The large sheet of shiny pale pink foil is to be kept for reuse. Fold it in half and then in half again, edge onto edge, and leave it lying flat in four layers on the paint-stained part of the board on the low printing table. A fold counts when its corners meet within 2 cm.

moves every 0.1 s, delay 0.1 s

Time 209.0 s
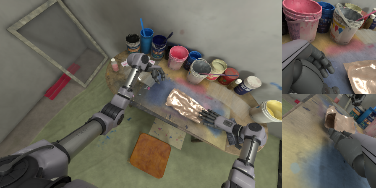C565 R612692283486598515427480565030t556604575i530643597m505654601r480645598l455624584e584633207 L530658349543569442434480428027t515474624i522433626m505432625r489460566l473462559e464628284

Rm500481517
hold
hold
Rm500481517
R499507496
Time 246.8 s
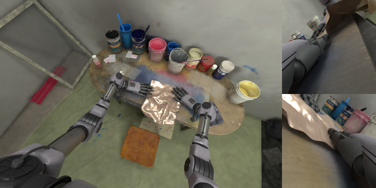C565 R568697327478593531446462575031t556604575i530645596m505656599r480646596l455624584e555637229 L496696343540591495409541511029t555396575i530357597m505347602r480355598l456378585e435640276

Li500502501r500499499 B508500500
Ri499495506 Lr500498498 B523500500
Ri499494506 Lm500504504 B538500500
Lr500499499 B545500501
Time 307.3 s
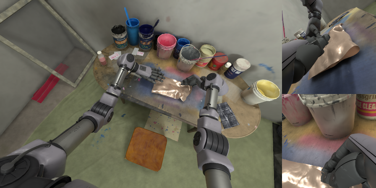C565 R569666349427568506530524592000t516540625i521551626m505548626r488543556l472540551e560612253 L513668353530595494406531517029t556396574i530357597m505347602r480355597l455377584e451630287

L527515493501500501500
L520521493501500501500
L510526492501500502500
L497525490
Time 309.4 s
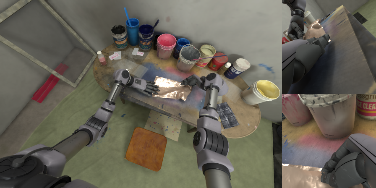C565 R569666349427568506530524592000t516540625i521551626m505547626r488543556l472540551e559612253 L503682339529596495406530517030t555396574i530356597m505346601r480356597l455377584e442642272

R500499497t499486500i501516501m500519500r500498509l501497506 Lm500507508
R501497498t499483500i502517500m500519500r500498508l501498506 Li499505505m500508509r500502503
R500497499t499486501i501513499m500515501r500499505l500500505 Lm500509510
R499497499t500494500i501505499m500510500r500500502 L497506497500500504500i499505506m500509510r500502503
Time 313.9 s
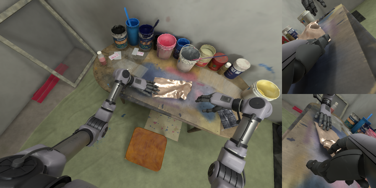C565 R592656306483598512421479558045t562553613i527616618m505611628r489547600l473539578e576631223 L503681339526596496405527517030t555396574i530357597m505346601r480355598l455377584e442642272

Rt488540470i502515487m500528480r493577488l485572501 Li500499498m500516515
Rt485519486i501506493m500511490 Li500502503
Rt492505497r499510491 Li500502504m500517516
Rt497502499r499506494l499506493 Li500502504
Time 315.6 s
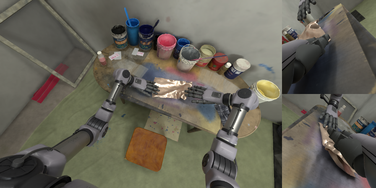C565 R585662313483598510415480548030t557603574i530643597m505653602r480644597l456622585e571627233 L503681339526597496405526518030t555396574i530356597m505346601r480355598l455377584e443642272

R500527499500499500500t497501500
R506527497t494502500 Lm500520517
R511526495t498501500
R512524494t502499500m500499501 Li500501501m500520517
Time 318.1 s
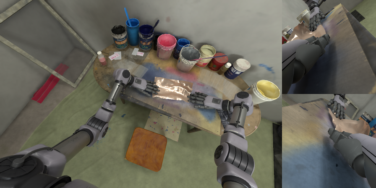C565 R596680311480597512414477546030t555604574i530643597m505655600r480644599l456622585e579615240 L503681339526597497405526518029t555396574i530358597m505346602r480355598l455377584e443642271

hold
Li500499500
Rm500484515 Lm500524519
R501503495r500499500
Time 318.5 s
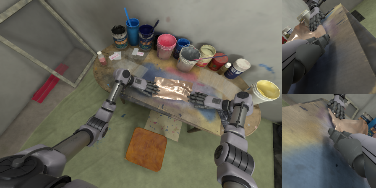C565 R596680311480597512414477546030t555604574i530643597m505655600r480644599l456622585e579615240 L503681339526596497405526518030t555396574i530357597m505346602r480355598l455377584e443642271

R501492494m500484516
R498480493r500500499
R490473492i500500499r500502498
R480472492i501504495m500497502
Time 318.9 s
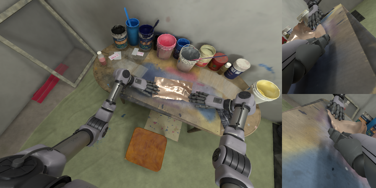C565 R596676310482598510414479546021t555604574i530638603m505643612r480643599l456622585e577620236 L503680339526596497405526518030t555396574i530356597m505347602r480355598l455377584e443642272

R471475492i501505495m500508493
R466479493m500511490
R463485496m500509491
R464491499m500506493
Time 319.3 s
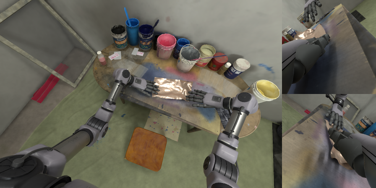C565 R586665308483598510414481547025t555604574i530643597m505646610r480645597l456622585e571630229 L503680339526596497405527518029t555396574i530356597m505347602r480355598l455377584e443642272

R467495501m500504495 Lm500523519
R475498501
R486500500
Lm500523519
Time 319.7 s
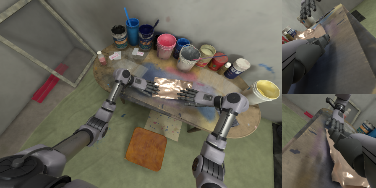C565 R573662309483598509414481547029t555604574i530643597m505653602r480645597l456622585e562634229 L503681339526596497405526518030t555396574i530356597m505347602r480355598l455377584e443642272

hold
R500500498
R496501500
R486504505 Lm500523520
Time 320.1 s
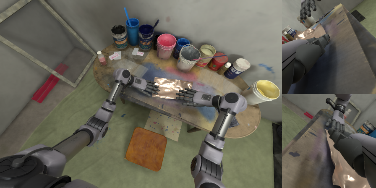C565 R572662309483598509414481547029t555604574i530643597m505653602r480645597l456622585e561635229 L503681339526596497405526518030t555396574i530356597m505347602r480355598l455377584e443642272

R476507510501500501500
R472508511501500502500
R473509511
R475511510501500501500
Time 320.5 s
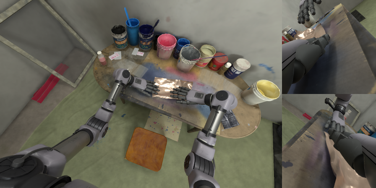C565 R563665313481598510414479547029t555604574i530643597m505653602r480645597l456622585e555635232 L503681339526596497405526518030t555396574i530356597m505346602r480355598l455377584e443642272

R478515509501500501500
R486523504
R494528500
R500531498
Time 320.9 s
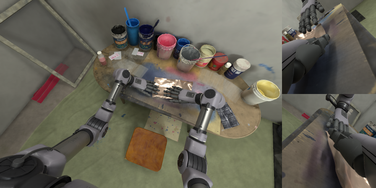C565 R556672317480597511414478547029t555604574i530643597m505653602r480645597l456622585e549635234 L503681339526596497405526518030t555396574i530356597m505346602r480355598l455377584e443642271

R506527497
R517519494
R526510492 Lm500524519
R532506490m500497504
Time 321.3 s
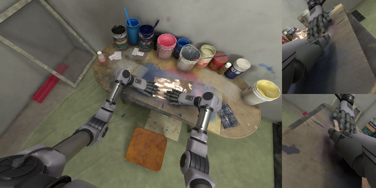C565 R559681316479597511414476546032t555604574i531645594m505657597r480647595l456622585e551635233 L503681339526596497405526518030t555396574i530356597m505346602r480355598l455377584e443642271

R533504489m500495507r500497503 Li500501501
R533503489498502499500i500496505m500494508r500497504 Li500501500
R532503490m500493509r500496505
R532504490499502498500i499495506m500492509
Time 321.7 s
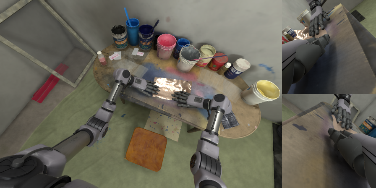C565 R572681314479597512415476547032t555604574i531645595m505657598r480647595l456622585e561633232 L503681339526596497405526518029t555396574i530357597m505347602r480355598l455377584e443642271

R533504489499502498500m500492509r501496505
R534504488498503498500m500491510r501496505
R535504488497503498500i499495506m500491510r501496505
R533504487497504498500m500490511r501495505 Lm500524520
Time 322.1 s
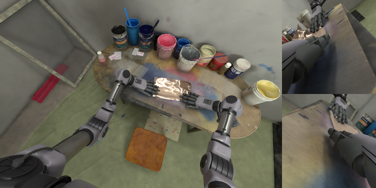C565 R585681311479597513416475548031t555604574i530645595m505656598r480646596l456622585e570629232 L503681339526597497405526518029t555396574i530357597m505346601r480355598l455377584e443642271

R532502487498504498500i499495505
R530497488m500489511
R526490490498502498500
R518481493498503498500m500491509r500499501 Lm500525520
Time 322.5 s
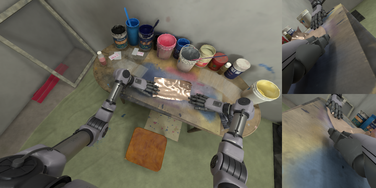C565 R597680308480597514418476551027t555604574i530640600m505652604r480642601l456622585e577624231 L503681339526596497405526518029t555396574i530357597m505346601r480355598l455377584e443642272

R510475496498504499500i500502498m500495504r500502498
R503472498499505500500i500504496m500505496r500503497
R500476498499505500500m500508493
R499487498m500507493r500502498
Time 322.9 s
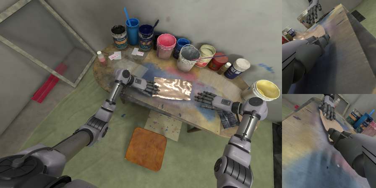C565 R602669307482597513421477556026t555604574i530642598m505648608r480643599l456622585e580625228 L503680339526596497405526518029t555396574i530357597m505347602r480355598l455377584e443642272

R498496498500501500500m500504496 Lm500524520
hold
Rm500501499
hold
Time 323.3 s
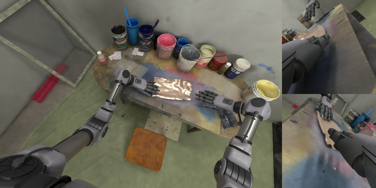C565 R601667306482597514422478558029t555604574i530643597m505654602r480645597l456622585e580626226 L503681339526596497405526518029t555396574i530357597m505347602r480355598l455377584e443642272

R500501499
hold
hold
R491500502500501500500
R479498509500503500500
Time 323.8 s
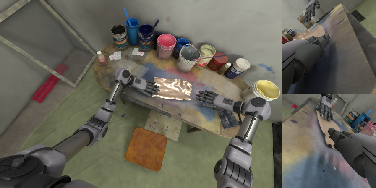C565 R602667307482597513422477558029t555604574i530643597m505653602r480645597l456622585e581626226 L503681339526596497405526518029t555396574i530357597m505347602r480355598l455377584e443642272

R470497514500504500500
R467497515500505500500
R467497515500505500500
R467498515500505500500
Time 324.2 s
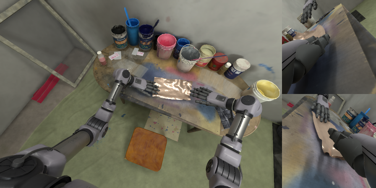C565 R591665312483597515425477562029t555604574i530643597m505654602r480645597l456622585e573630227 L503681339526596497405526518029t555396574i530357597m505347602r480355598l455377584e443642272

R468499516500504500500
R469502517500504500500
R469504518500503500500
R469505517500503500500
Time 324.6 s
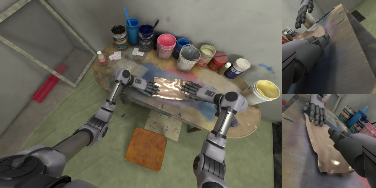C565 R578665320484597516429478567029t555604574i530643597m505654602r480645597l456622585e562633231 L503681339526596497405526518029t555396574i530357597m505347602r480355598l455377584e443642272

R469506517500503500500
R470509516500503500500
R478517513500503500500
R487528508500503500500
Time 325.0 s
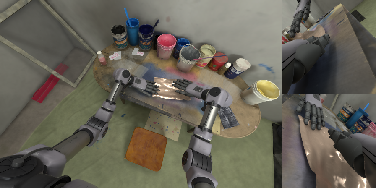C565 R566667328484597516432478570029t555604574i530643597m505654602r480645597l456622585e552633236 L503681339526596497405526518029t555396574i530357597m505347602r480355598l455377584e443642272

R499532502
R508531499501501500500
R519522498501502500500
R528511497500503500500
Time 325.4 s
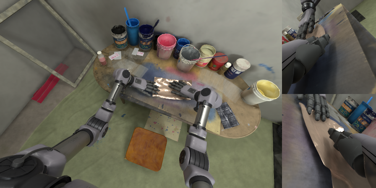C565 R564679330485597517434477572029t555604574i530643597m505654602r480645597l456622585e551632237 L503681339526596497405526518029t555396574i530357597m505346602r480355598l455377584e443642272

R536505495499504499500m500497504
R539504495499505499500i500498503m500495505r500498503
R538504495498505499500m500495506r500497503
R538503495498505499500i500496504m500494507r500497504
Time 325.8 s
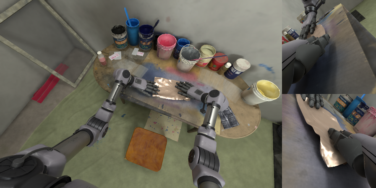C565 R577681330485597519437476574032t555604574i531645594m505657597r480647595l456622585e560629237 L503681339526596497405526518029t555396574i530357597m505346602r480355598l455377584e443642271

R538503494498507499500i499496505m500493508
R538503491498508499500m500493508r500497503
R535497489498507499500i499496504m500492508r500498501
R530489488i499496504m500492508r500499501
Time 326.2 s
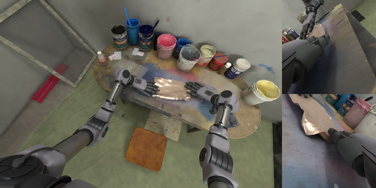C565 R592681329486597520443475579031t555604574i530644596m505656599r480645598l456622585e569624238 L503681339526596497405526518029t555396574i530357597m505346602r480355598l455377584e443642271

R522481484498501500500m500493507r500499500
R513475479498498500500i500501500m500498502r500501499
R506475476499496500500i500502498m500503498
R503478477499495500500i500502498m500504496
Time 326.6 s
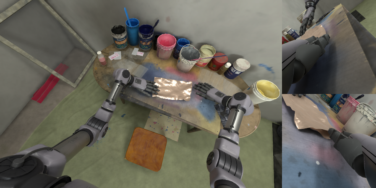C565 R602673323487597519445477580025t555604574i530641599m505648607r480643599l456622585e575625233 L503681339526596497405526518029t555396574i530357597m505347602r480355598l455377584e442642272

R502485483499496500500i500502497m500504496
Ri500503497m500503497 Lm499525520
R499500497 Lm499525520
Ri500502497 Lm499525520
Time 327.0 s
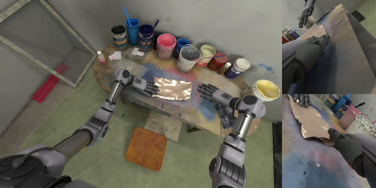C565 R603667317487597518440478577028t555604574i530642599m505653602r480645597l456622585e577627228 L503681339526596497405527517029t555396574i530357597m505347602r480355598l455377584e442642272

Ri500501498 Lm499525520
Ri500499500 Lm499525520
Lm499524520
R499501498 Lm499524520
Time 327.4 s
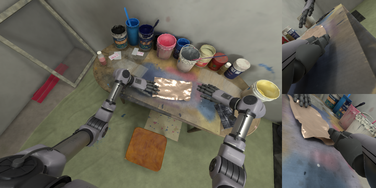C565 R603667317486597518440478577029t555604574i530643597m505654602r480645597l456622585e577627228 L503680339526596497405527518029t555396574i530357597m505347602r480355598l455377584e443642272

Lm499524520
Lm499524520
R499501498i500501500 Lm499525520
Lm499525520
R498501498500499500500 Lm499525520
R491501498501495501500 L498509498499503506500
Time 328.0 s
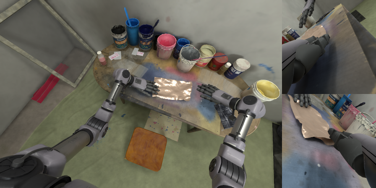C565 R603667317486597518440478577030t555604574i530644597m505654602r480645597l456622585e577627228 L503680339526596497405527518029t555396574i530357597m505347602r480355598l455377584e443642272

R485501498501491501500 L499509499499506506500m499524519
R482501498500489501500 L500509499500507506500m499524519
R481501497500488501500 L501509497500507506500m499523518
R481501496500488501500 L502509496500508506500m499522518
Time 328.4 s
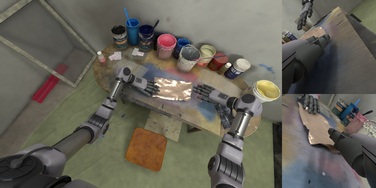C565 R597667317483597517431476569030t555604574i530644597m505654602r480645597l456622585e576627229 L504680340527596495407527524028t555396574i530357597m505348604r480355598l455377584e444640274

R482501496501488501500 L503510496500508506500m499521517
R483501496501488501500 L503510497500508506500m499521517
R482502496500488501500 L504510497500508506500m499520517
R482503497500488501500 L504509497501508507500m499520516
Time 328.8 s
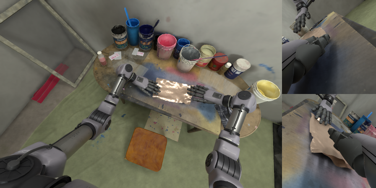C565 R589667316479597515420475555030t555604574i530644597m505654602r480645597l456622585e574626233 L505680341527596492410528533028t555396574i530357597m505348604r480355598l455377584e447637279

R482504497500488501500 L505509497501508507500m499520516
R482505497500488501500 L505509497501508506500m499520517
R483507497500488501500 L505509497501508506500m499519516
R483508497500489501500 L505509496501507507500m499519516
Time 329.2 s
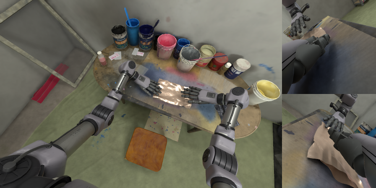C565 R581669316476596511412473540030t555604574i530644597m505654602r480645597l456622585e571624237 L507681342526596489414528542029t555396574i530357597m505348603r480355598l455377584e451633284

R486507497500491501500 L504508496501506507500m499519516
R492504497 L502508495502504506500m499518516
R498501497500498500500 L500509495502502506500m499518516
Lm499518516
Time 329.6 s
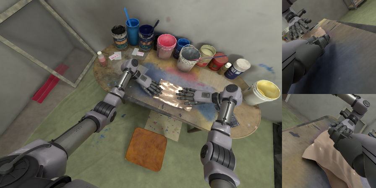C565 R576671316474596509409472530030t555604574i530644597m505654602r480645597l456622585e569622241 L509680342525596488417527548029t555396574i530357597m505348603r480355598l455377584e454629287

L500508495m499518516
Lm499518516
Lm499518516
L499508496m499518516
R502501498 Lm499518516
Lm499518516
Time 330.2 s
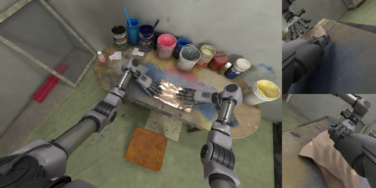C565 R576671315474596509409472529030t555604574i530644597m505654602r480645597l456622585e569621241 L509681342524596488417527548029t555396574i530357597m505347602r480355598l455377584e455629287

Lm499518516
Lm499518516
Lm499518516
R501506497499501500500 Lm499518516
R504514497499502499500 Lm499518516
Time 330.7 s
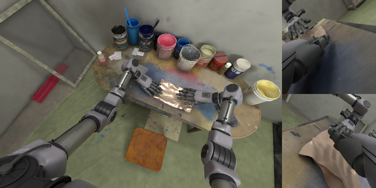C565 R577671315474596509409472530030t555604574i530644597m505654602r480645597l456622585e569621241 L509681342524596488417527548029t555396574i530357597m505347602r480355598l455377584e455629287

R505520497499503499500 Lm499518516
R505521497500502499500 Lm499518516
R503520498500501499500 L499504496m499518516
R501518498 L499497496m499518516
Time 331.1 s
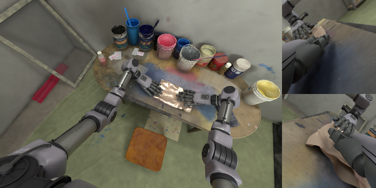C565 R578678315475596509409473533030t555604574i530644597m505654602r480645597l456622585e570620242 L509681342524596488417527548029t555396574i530357597m505347602r480355598l455377584e455629287

R500512498 L499491496m499517515
R499508498i500499500m500497503 L498487497m499514512
R497506495499503499500m500495505r500498503 L497487498m499509507
R495505491499507498500i500496504m500494507r500497504 L499489499500499502500m499506504
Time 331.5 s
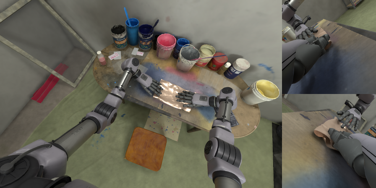C565 R579682315474596510410472532032t555604574i531646594m505657597r480647595l456622585e571616245 L509677341522597488416525548024t555396574i530357597m505357613r480355598l455377584e455630286

R493505486499511498500 L503491497500498501500m499494495
R491505481498513498500i500496505m500494508r500496505 L504492496500497500500m500488489
R489505479498515498500m500493509 L506493496500495499500m500487488
R488506479498515498500m500492509r501495505 L507495495499494498500m500491491
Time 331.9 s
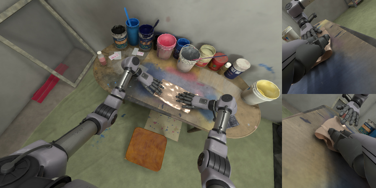C565 R577682312475596513415472545031t555604574i530645595m505656598r480647595l456622585e566631231 L510672341521597489414523546024t555396574i530357597m505357612r480355598l455377584e455631284

R488506479498514498500i499496505m500492509 L509497494499492498500
R488506480498514498500m500492509 L510499494500490498500m500497497
R487506480498514498500m500492509r501496504 L512501493500490497500
R486507480497515498500m500491509 L512502492499490497500
